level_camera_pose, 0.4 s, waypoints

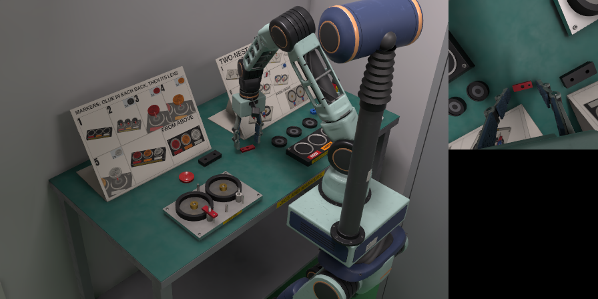R 88 1135 1571, 0 100 0, -88 0 -47, 68. Base. Camera 2055, 0 60 80, 100 -1 0
R522784643500600500412500453068 B500500500

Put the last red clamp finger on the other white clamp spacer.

R522788643499600500412499453068
